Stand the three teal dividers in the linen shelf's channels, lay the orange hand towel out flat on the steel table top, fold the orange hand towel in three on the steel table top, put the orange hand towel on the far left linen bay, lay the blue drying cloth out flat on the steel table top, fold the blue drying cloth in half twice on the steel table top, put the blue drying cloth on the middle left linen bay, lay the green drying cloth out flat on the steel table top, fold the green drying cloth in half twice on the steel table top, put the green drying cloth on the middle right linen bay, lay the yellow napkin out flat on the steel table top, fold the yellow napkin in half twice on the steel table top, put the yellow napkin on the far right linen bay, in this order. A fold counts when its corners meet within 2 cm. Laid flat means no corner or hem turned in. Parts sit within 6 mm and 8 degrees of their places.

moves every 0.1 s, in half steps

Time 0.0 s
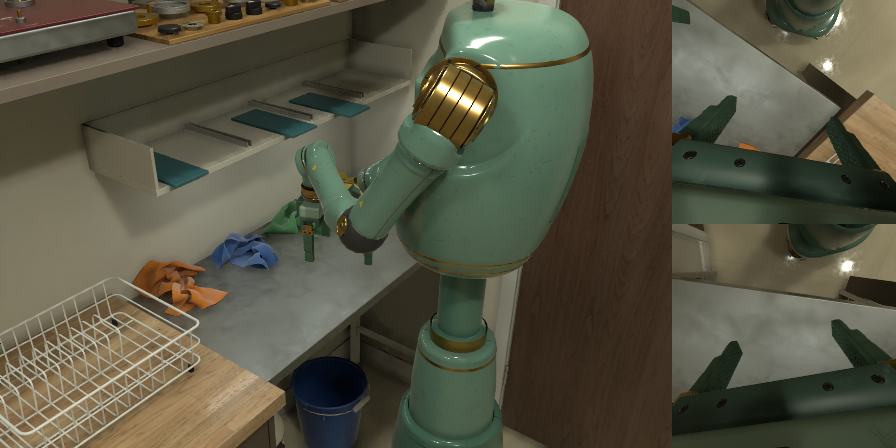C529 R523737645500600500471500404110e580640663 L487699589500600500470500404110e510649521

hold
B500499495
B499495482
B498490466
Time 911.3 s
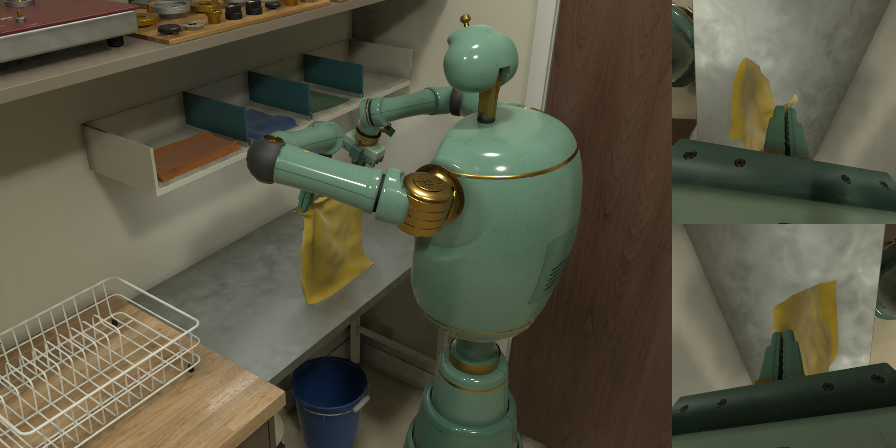C529 R511697682477595522577531444002e585648708 L476697633473595515424469557002e465630559

hold
hold
hold
hold
hold
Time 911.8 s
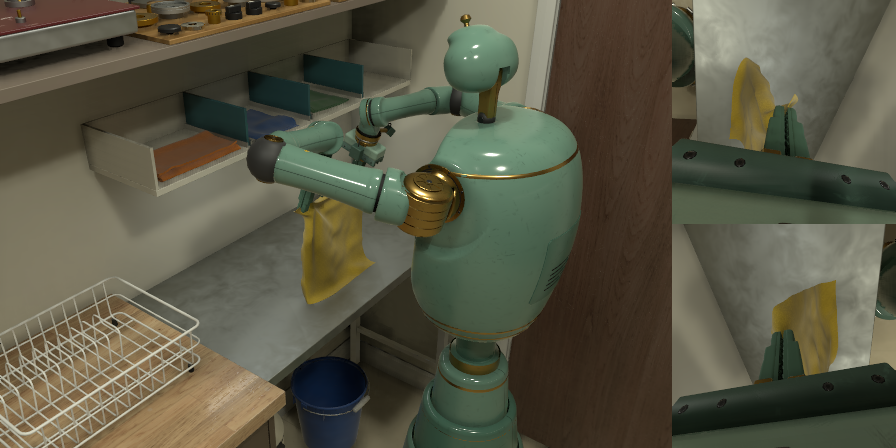C529 R511697682477595522577531444002e585648708 L476697633473595515424469557002e465630559

hold
hold
R502498500
R505494497500500498500 L505494497500500498500
R510488491497502497500 L509488494497502497500
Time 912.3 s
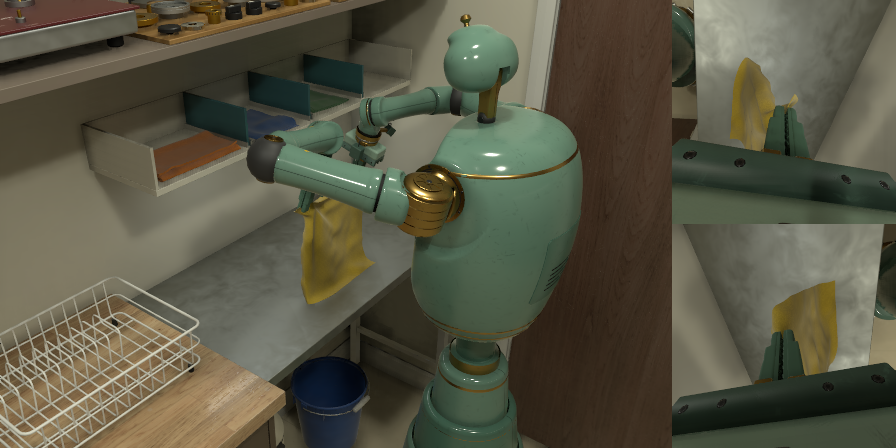C529 R511697682478595521577531444002e585648708 L476697633473595515423470557002e465630559

R519482485494502493500 L514482490494502493500
R524478481494502491500 L517476487494502491500
R528474478491502490500 L523472484493502489500
R531470478491502488500 L526472479491502488500
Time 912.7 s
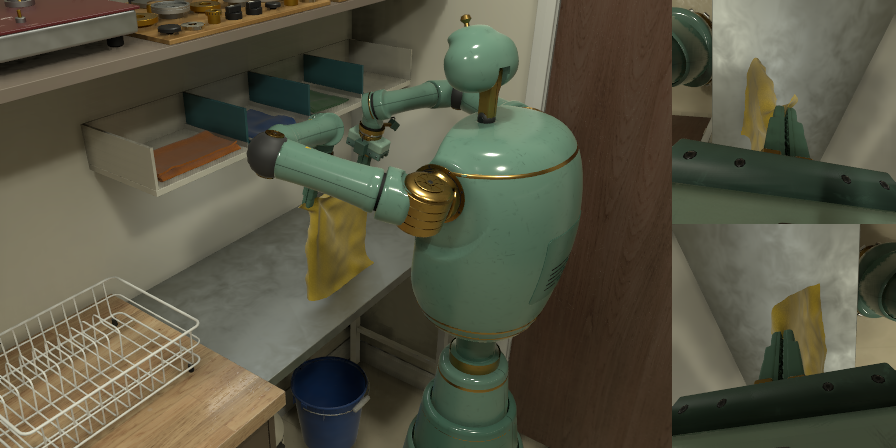C529 R516693678483597517577523441002e586643708 L480692631480597511423477559002e466627558

R533468475491502488500 L528470478491502488500
R531470476491502488500 L527472477491502488500
R527472477491500488500 L525472477491500490500
R523476478493500489500 L521474478492500492500
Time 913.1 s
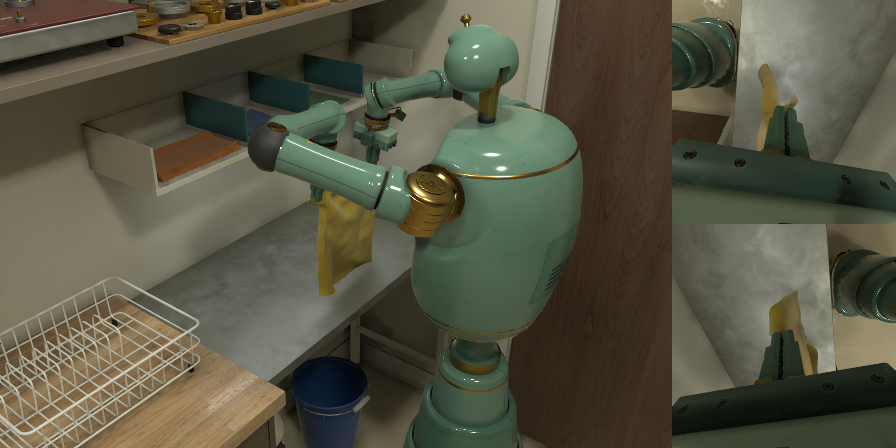C529 R522686673492599510578512439002e587637708 L486686626488599505422487561002e467622556

R518480481494500493500 L518480483494500493500
R513486486495500495500 L514486488495500495500
R509492494 L507492494497500497500
R504498499500500498500
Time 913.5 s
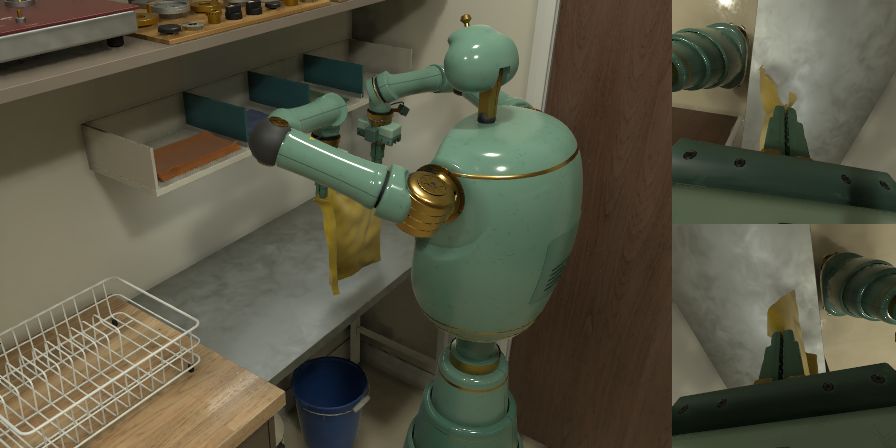C529 R525683670496600507579508439002e587634707 L489683623492600502421492561002e467619555

hold
hold
hold
hold
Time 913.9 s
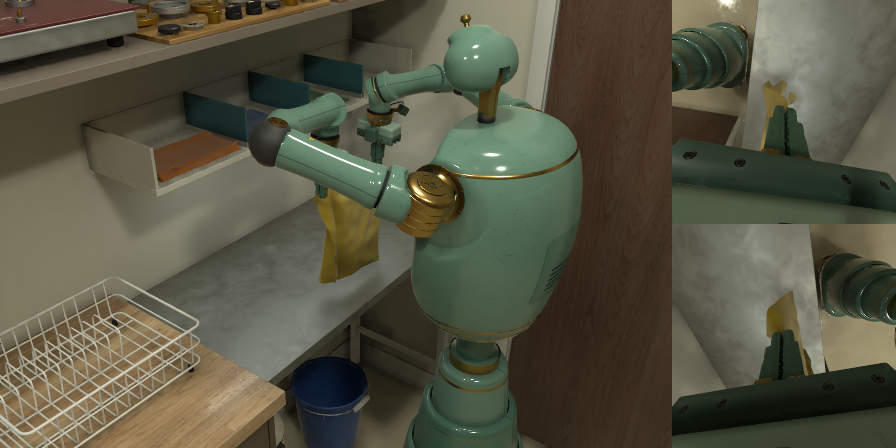C529 R525683670496600507579507439002e587634707 L489683623492600502421493561002e467619555

hold
hold
hold
hold
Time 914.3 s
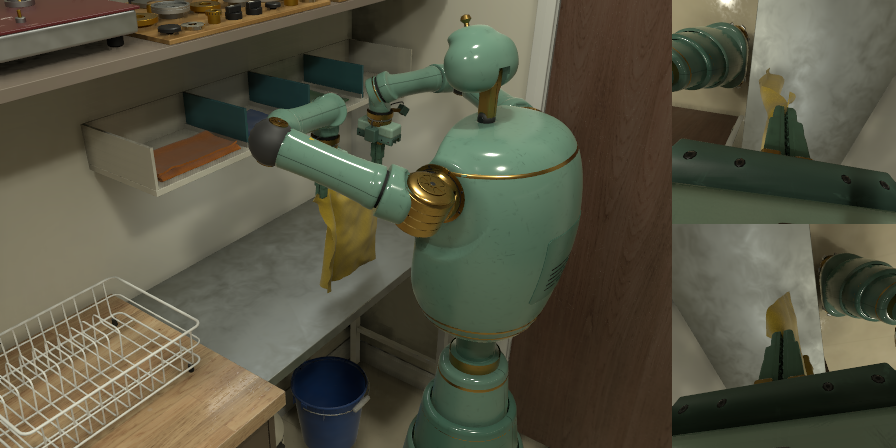C529 R525683670496600507579507439002e587634707 L489683623492600502421493561002e467619555

hold
hold
hold
hold
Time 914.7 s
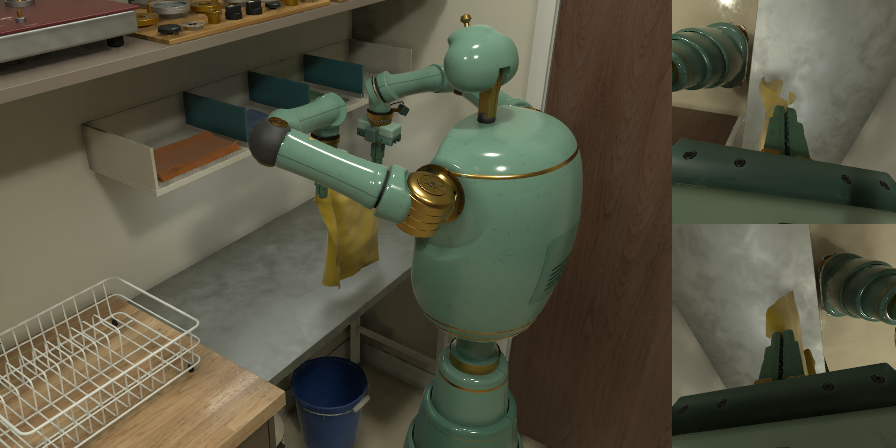C529 R525683670496600507579507439002e587634707 L489683623492600502421493561002e467619555

hold
hold
hold
hold
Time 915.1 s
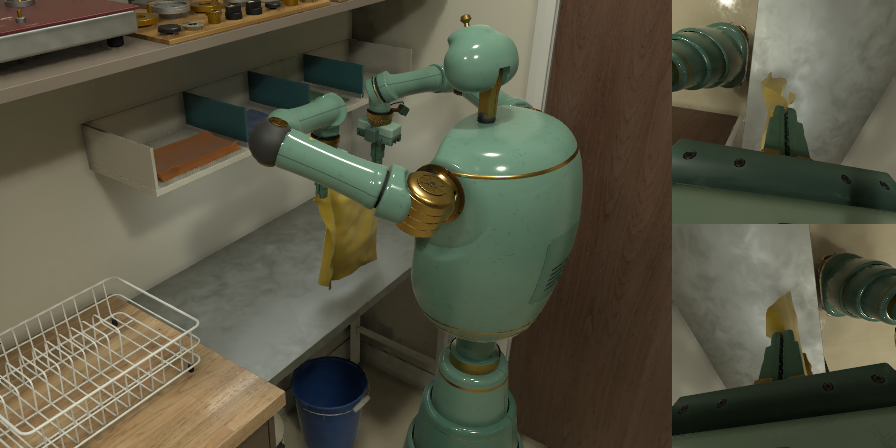C529 R525683670496600507579507439002e587634707 L489683623492600502421493561002e467619555

hold
hold
hold
hold
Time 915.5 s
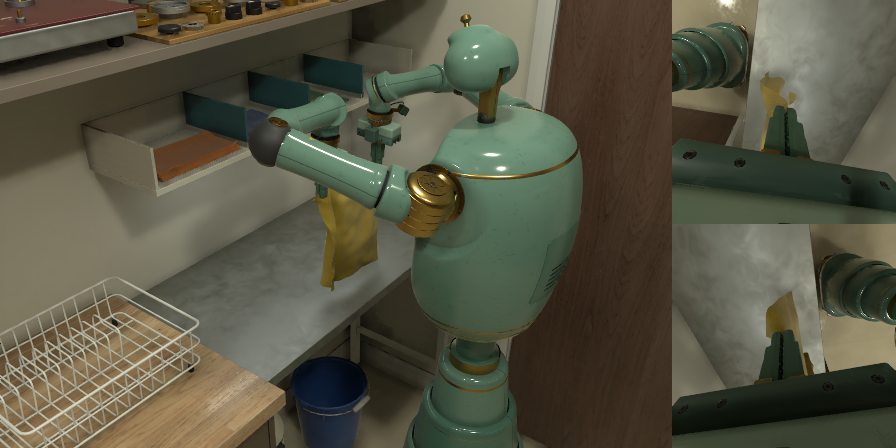C529 R525683670496600507579507439002e587634707 L489683623492600502421493561002e467619555

hold
hold
hold
hold
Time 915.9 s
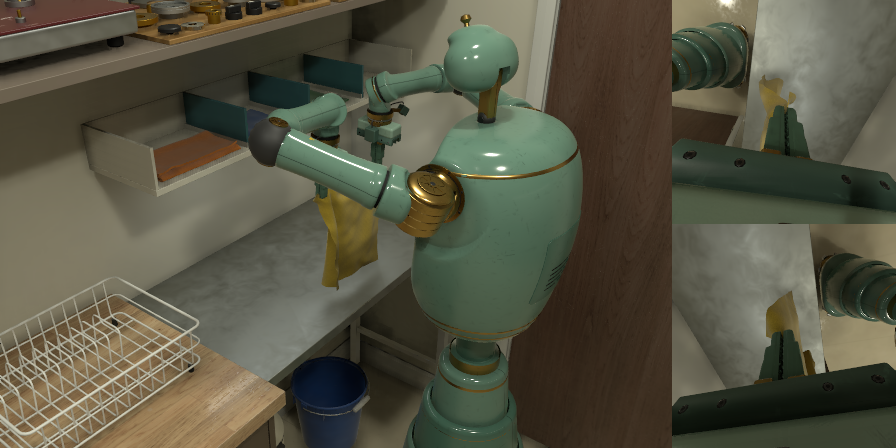C529 R525683670496600507579507439002e587634707 L489683623492600502421493561002e467619555

hold
hold
hold
hold
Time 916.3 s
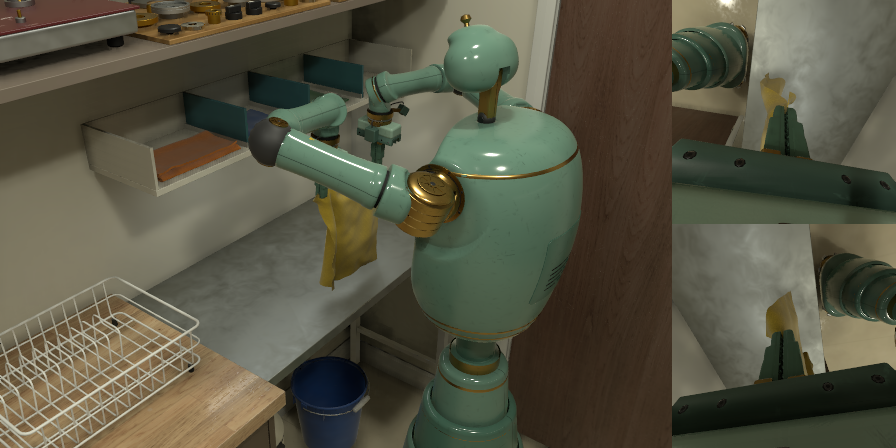C529 R525683670496600507579507439002e587634707 L489683623492600502421493561002e467619555

hold
hold
hold
hold
hold
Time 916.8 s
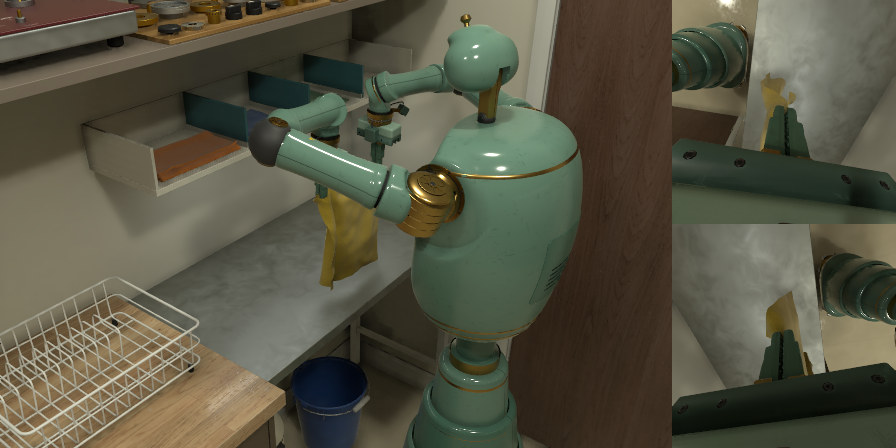C529 R525683670496600507579507439002e587634707 L489683623492600502421493561002e467619555

hold
hold
hold
hold
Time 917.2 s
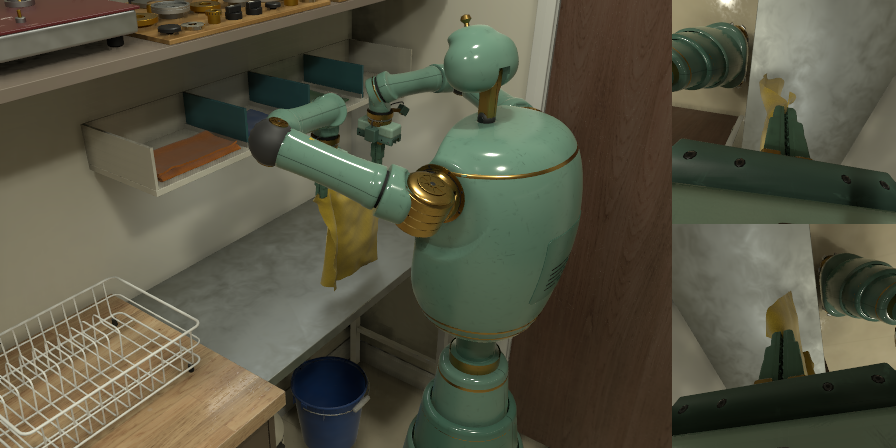C529 R525683670496600507579507439002e587634707 L489683623492600502421493561002e467619555

hold
hold
hold
hold
hold
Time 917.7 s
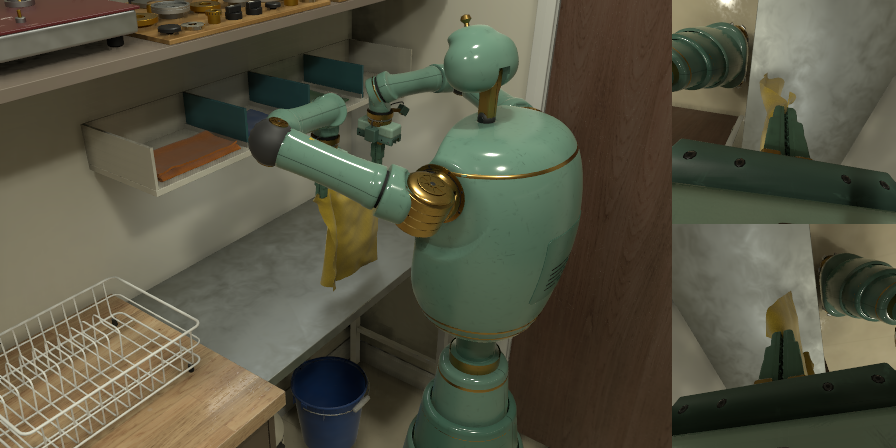C529 R525683670496600507579507439002e587634707 L489683623492600502421493561002e467619555

hold
hold
hold
hold
hold
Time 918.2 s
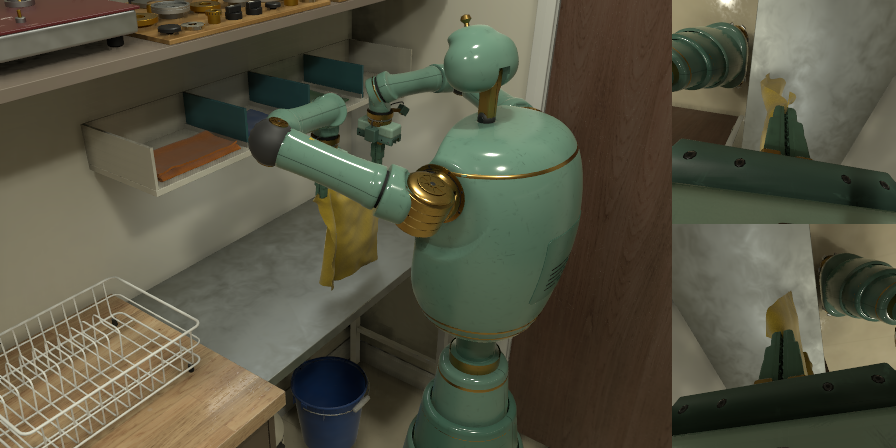C529 R525683670496600507579507439002e587634707 L489683623492600502421493561002e467619555

R509496494 L508500492498500499500
R517494485500500498500 L516500483
R528492478497500497500 L525500475497500497500
R533492475497500495500 L531500469497500495500
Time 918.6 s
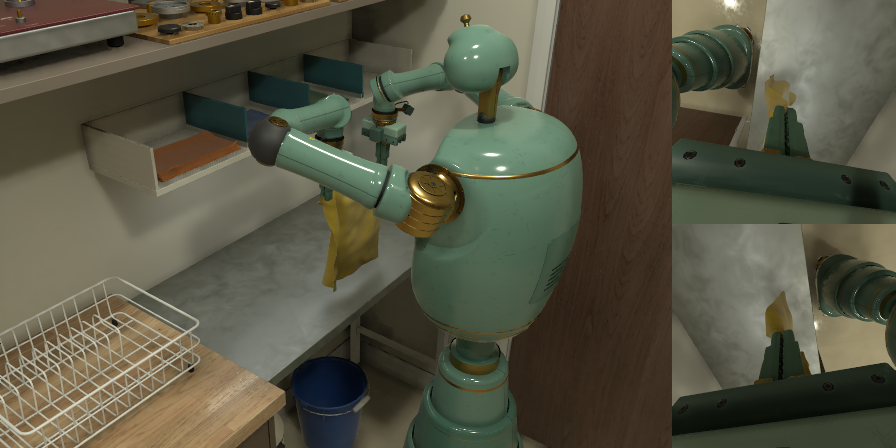C529 R530682667498600506579505439002e588632707 L493683620494600500421495561002e467619554

R538496472496500493500 L537500466497500495500
R542498469496500493500 L540500463495500495500
R545500466496500493500 L541504460492500494500
R546506463496500493500 L541510460492500494500
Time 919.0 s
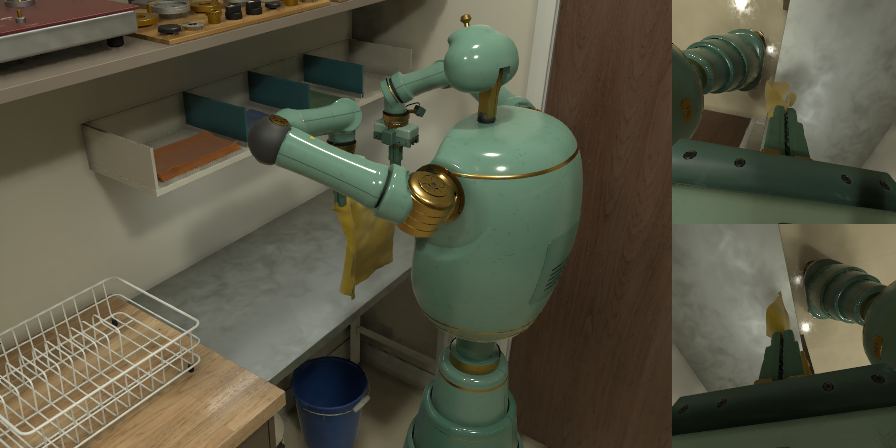C529 R539682660502600503579500439002e590629707 L501684612498600497421501561002e467617551

R544514464496500491500e500506502 L542518464492500494500
R541520467496500491500 L539526467492500494500
R528526478496500493500 L526534479493500496500
R515532488499500494500 L514538488495500497500
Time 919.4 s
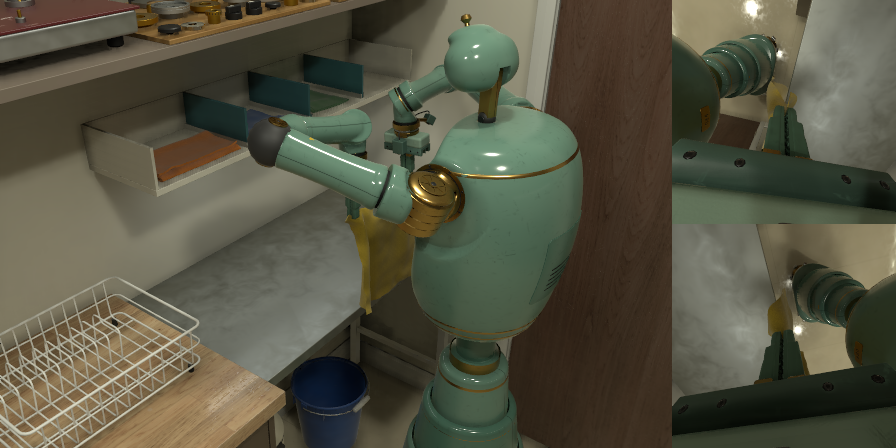C529 R546687654508600500579494439002e590631708 L508690607502600492421506561002e467619552

R507538494499500496500 L505542495
R503542497 L501548496498500499500
R502548500 L500552498
R502552500500500498500 L500556498
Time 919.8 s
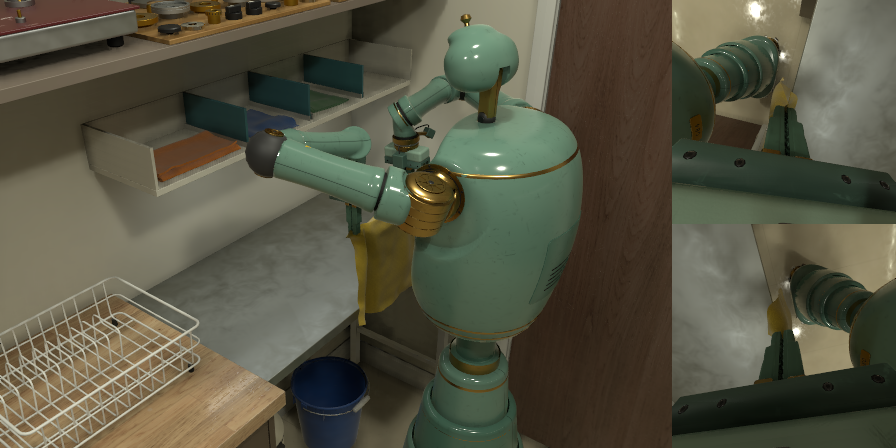C529 R546697653509600500579493439002e588637708 L509700606503600491421508561002e465625555

R500554500 L500558498
R500558500 L500558498
R500558500 L500558498
R502558501500500500500 L501556498500500498500
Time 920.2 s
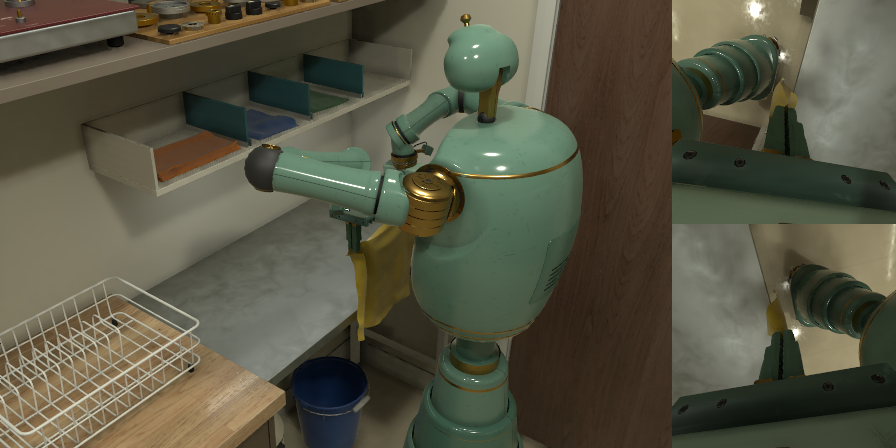C529 R546709653510600499579492439002e587646708 L509713606503600491421508561002e464634557

R502556501 L501554498
R500554502e506548499 L500556498500500502500
R499554502 L498556500
R499554502 L499554502
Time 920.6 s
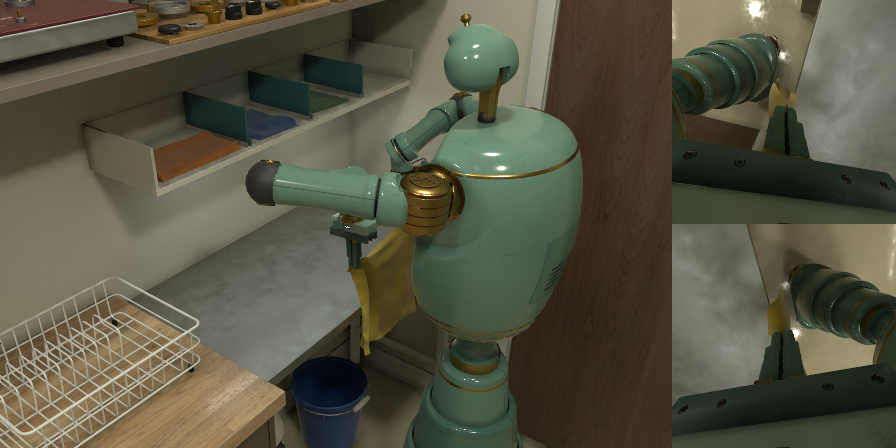C529 R546719653510599499579491439002e588656708 L509723606503600491421508561002e464643559

R497554503500500502500 L495554503
R495554505 L493554504
R495548505502500501500 L492550502502502501500
R495542505 L492542502
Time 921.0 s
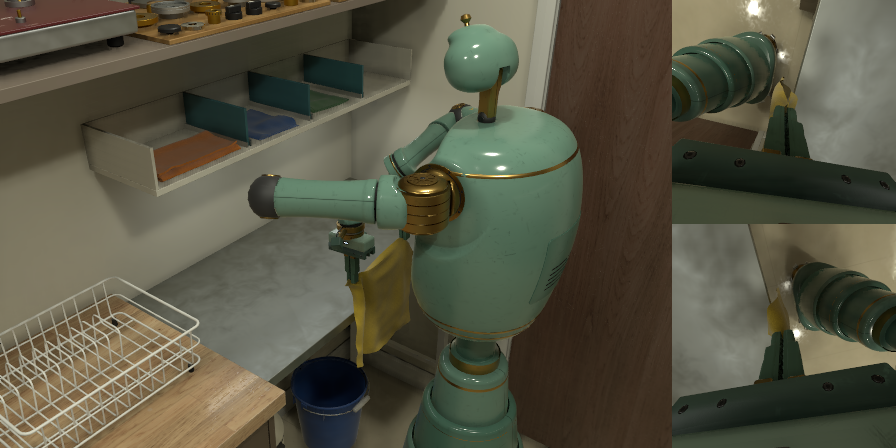C529 R545731654509600500579492439002e589664707 L508736607503600492421508561002e464651560

R495532505 L494532501500500502500
R497524505 L496524501
R499514502 L498514500
hold
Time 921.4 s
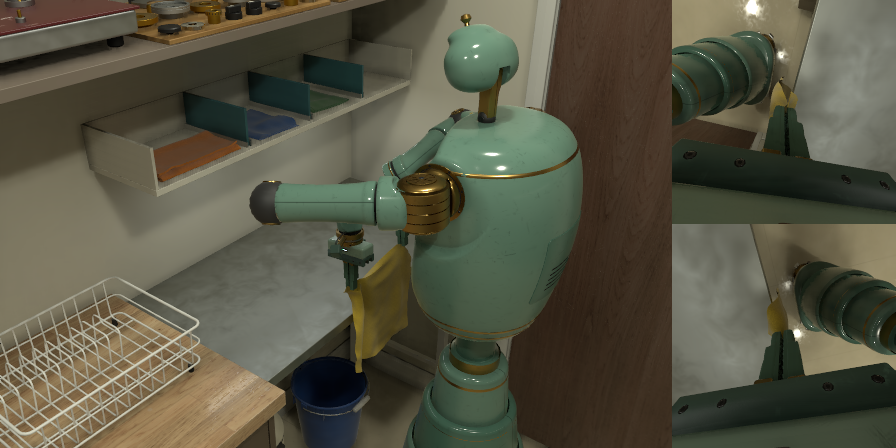C529 R544736655509600500579493439002e589667706 L507740607503600492421507561002e465655560

hold
hold
L500500498
hold
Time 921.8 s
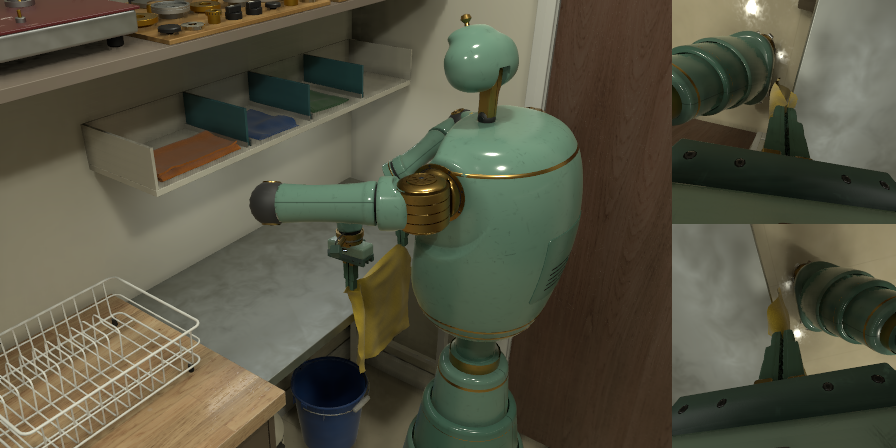C529 R544736655509600500579493439002e589667706 L507740607502600492421507561002e465655560

hold
hold
hold
hold
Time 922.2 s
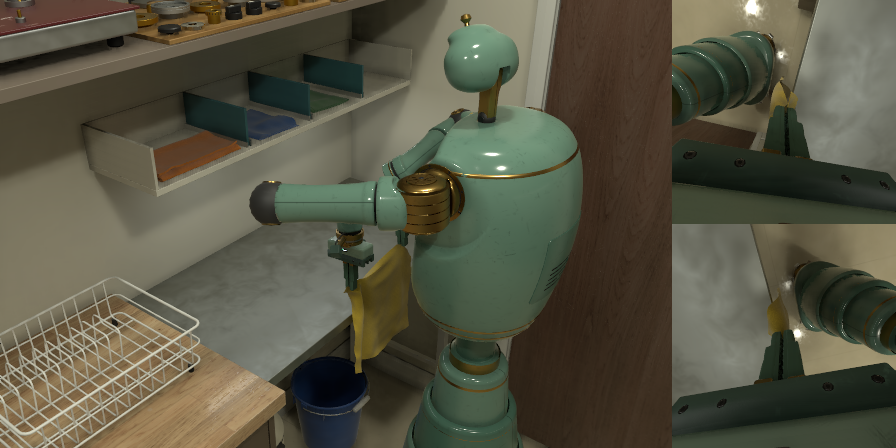C529 R544736655509600500579493439002e589667706 L507740607502600492421507561002e464655560

hold
hold
hold
R497504505 L495502503
R492508510502500501500 L491506506500500502500
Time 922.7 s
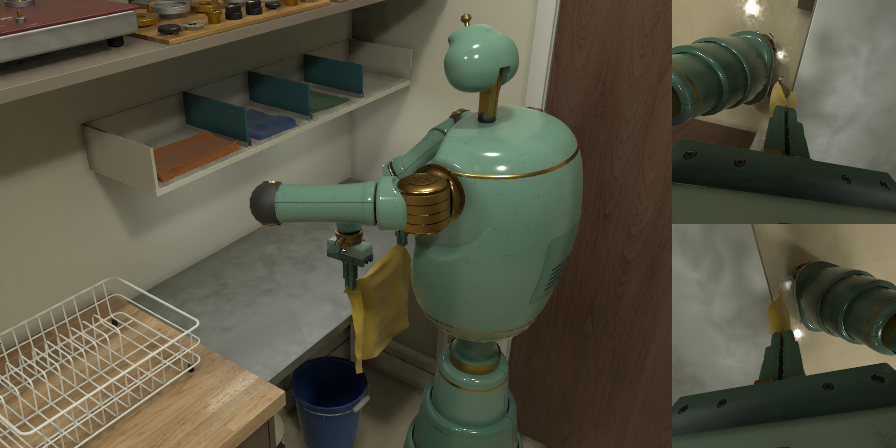C529 R543736655509600500579493439002e589668706 L506741608502600492421507561002e465655560

R485512514 L486510510501500504500
R480516518504500501500 L483514513499500504500
R477518522504500501500 L477516516499500504500
R473520525504500501500 L475518517499500504500
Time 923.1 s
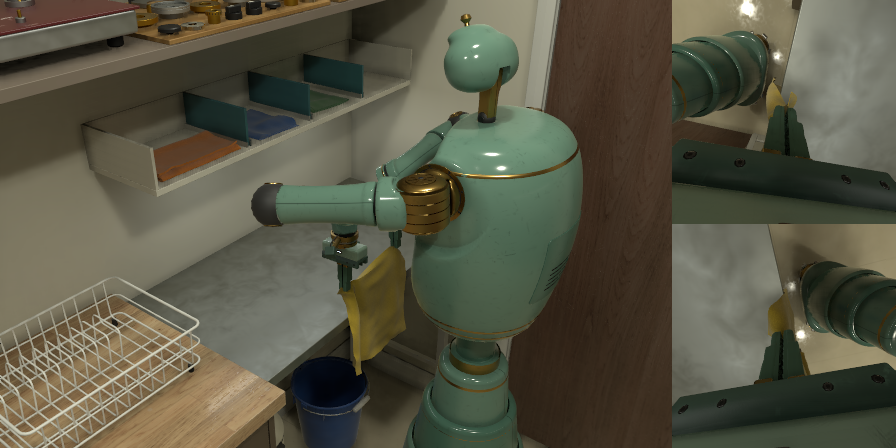C529 R539740659508600502579495438002e588669705 L502744611500600492421505561002e465657562

R470520526504500501500 L473518517501500506500
R469518524505500503500 L471518518
R471518524505500503500 L474518519499502504500
R472518526506498500500 L474518519499500504500
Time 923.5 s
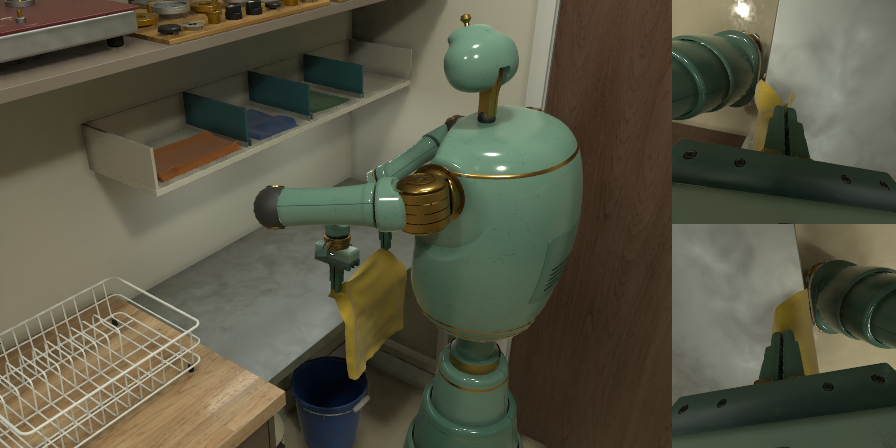C529 R533744664507600505579497438002e585671703 L497747615497600492421503561002e466659563

R472518528 L472516520500500506500
R472520528504500499500 L470516520
R470520526504500499500 L470516520497500505500
R470520528506500499500 L472516520
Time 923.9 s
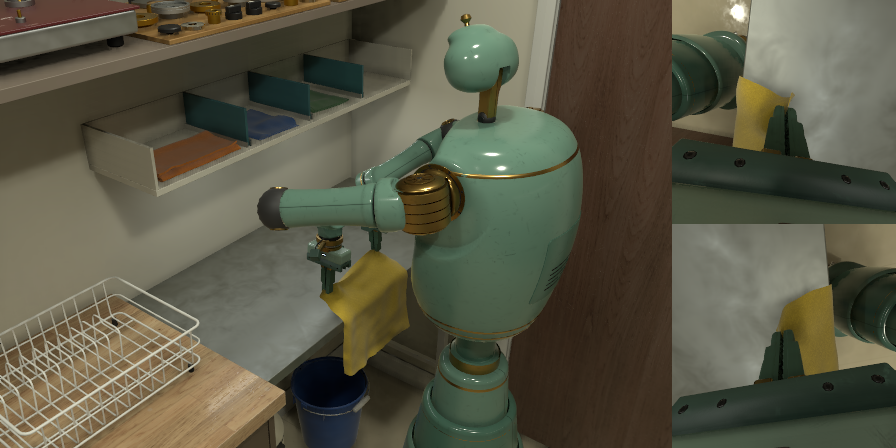C529 R525749670508599507579498439002e582673701 L491751620494599491421501561002e468662566

R470518528 L471516522497500505500
R470518526504500501500 L469514524
R470516526506500500500 L471512522497502505500
R470514526 L472510520
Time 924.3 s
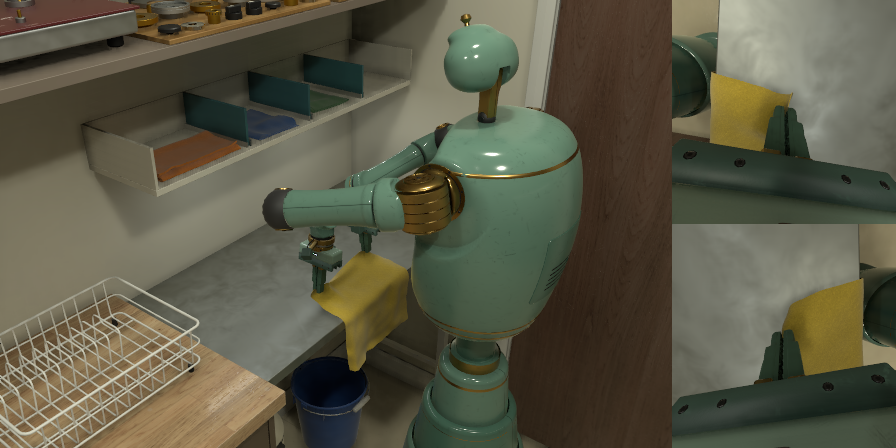C529 R519753675508599510579500439002e578675698 L484754625492599489421500562002e470664570

R470512526504500501500 L471508522499500504500
R468512527506500500500 L469506522500500506500
R468510529506500500500 L469506522
R468508529504500501500 L469506522499500504500
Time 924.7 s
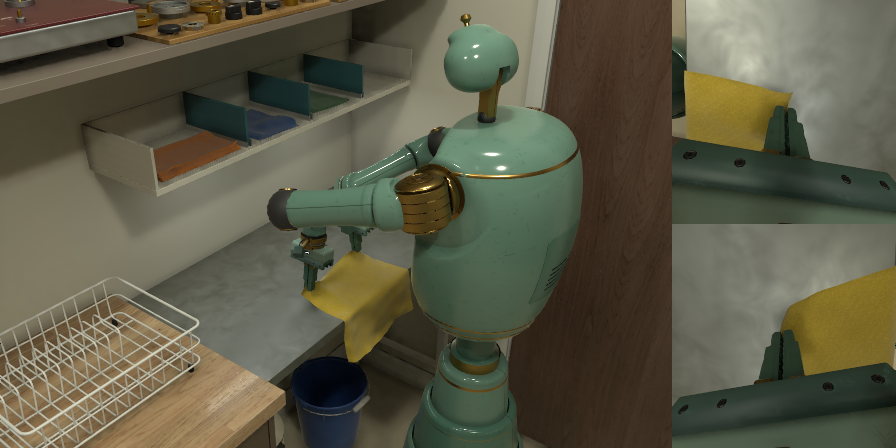C529 R513755680508599513579501439002e573677694 L479756629490599489421499561002e472666573

R468506527504500501500 L469504522499500504500
R471504524504500501500 L471504522499500504500
R480502520504500501500 L477502516499500504500
R487500516 L485500512
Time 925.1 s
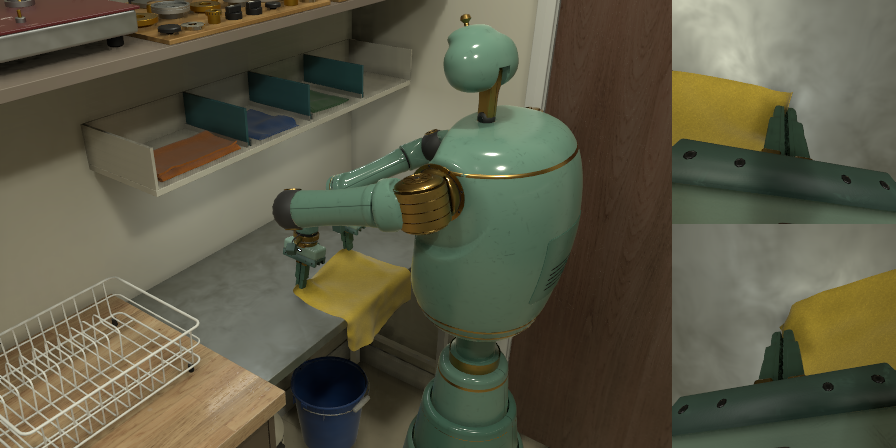C529 R506756685508599515579503439002e569677691 L472757634487598488421497561002e474668577

L491500506
L496500501500500502500
R500500502
R500500502502500500500
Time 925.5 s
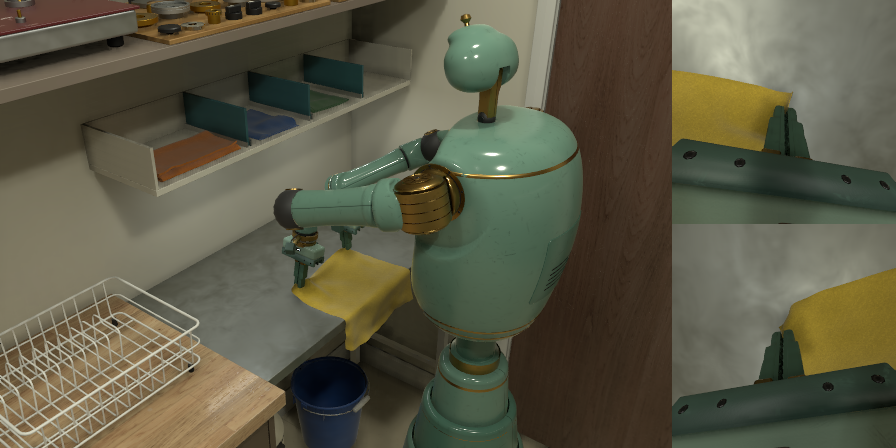C529 R505756685508599515579503439002e568677690 L472757635487598489421496561002e475668578

hold
hold
hold
hold
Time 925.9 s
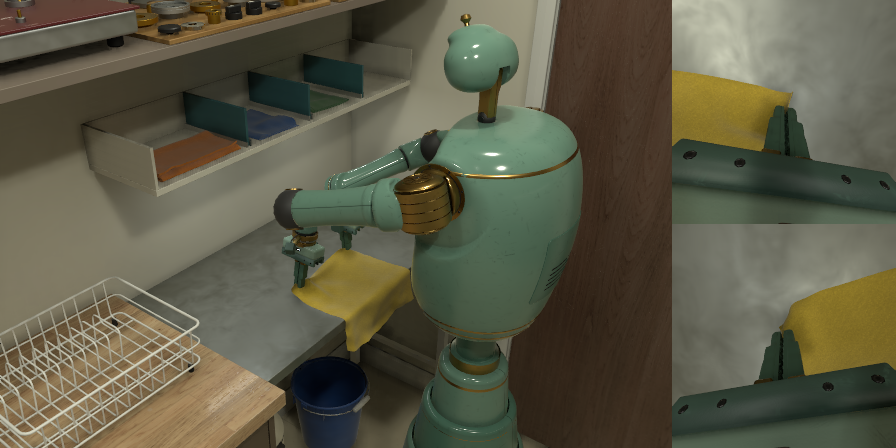C529 R505756685508599515579503439002e568677690 L472757635487598489421496561002e475668578

hold
hold
hold
hold
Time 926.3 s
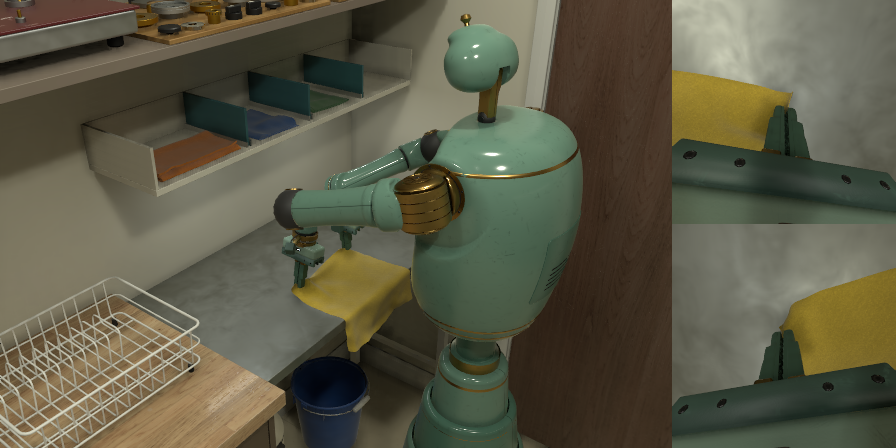C529 R505756685508599515579503439002e568677690 L472757635487598489421496561002e475668578

hold
hold
hold
hold
hold
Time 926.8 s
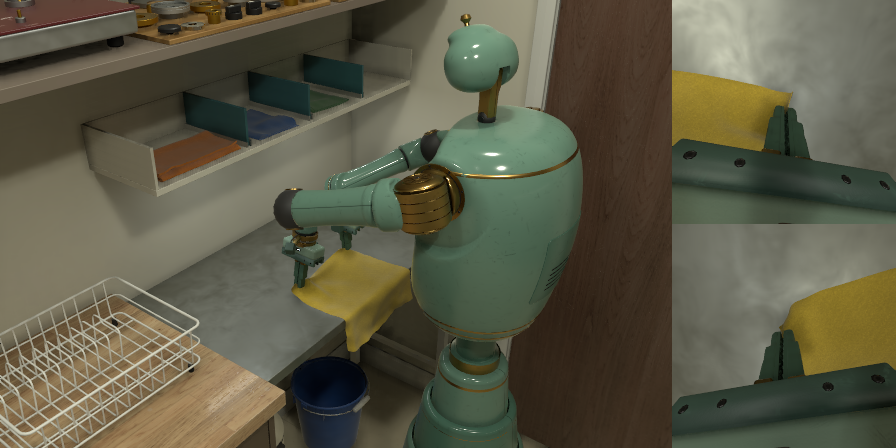C529 R505756685508599515579503439002e568677690 L472757635487598489421496561002e475668578

hold
hold
R498500507 L495500503
R490502511 L488502509500500500500
R484504517500500502500 L481504515502500500500
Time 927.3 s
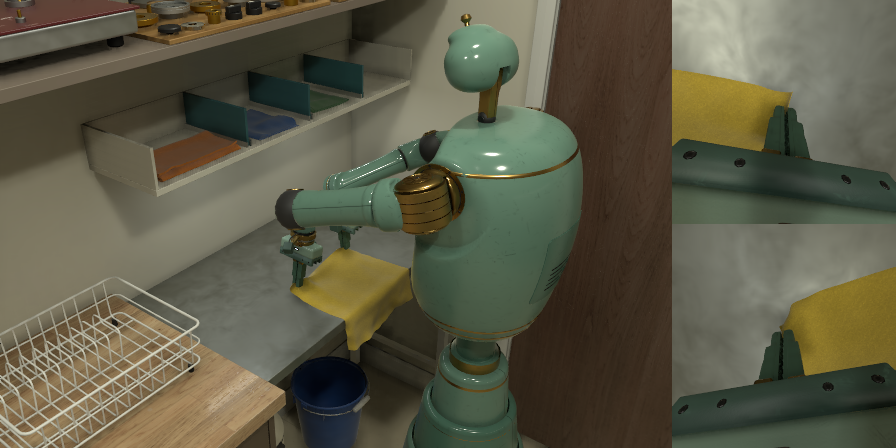C529 R504756687508599515579503439002e567677689 L470757637487599489421497561002e476668578

R479504522499500502500 L474504519502500500500
R473504525 L469504522502500500500
R472506526499500502500 L467504525502500500500
R470508526 L465506525502502500500
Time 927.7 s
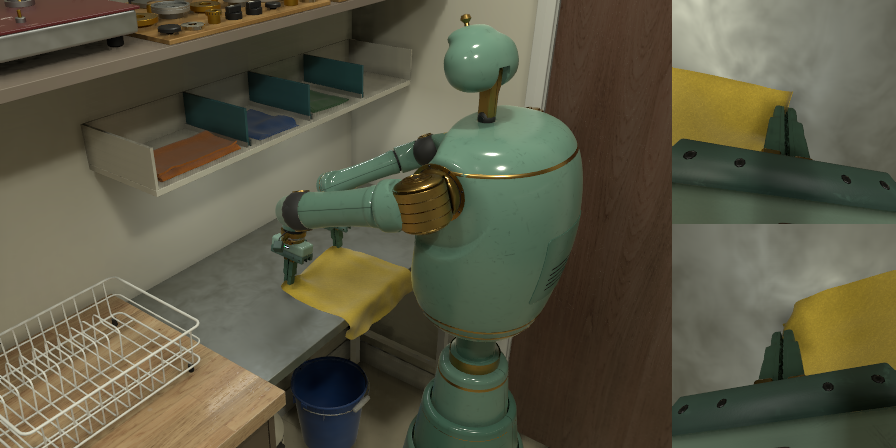C529 R498758692506599513579503439002e563678685 L463758642489599490421497561002e479671582

R470508528499500502500 L464506528504502499500
R472506528501500504500 L467504525504500501500
R475504525 L472504522
R480502520501500504500 L478502518503500503500
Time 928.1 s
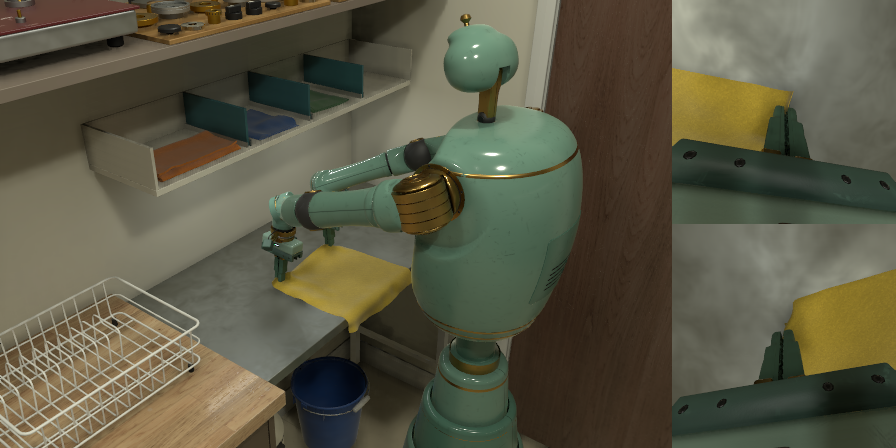C529 R492759696504599512579504439002e556678677 L457759647489599493421496561002e486674589

R487502514501500504500 L485502512
R494500508 L491500506
hold
hold
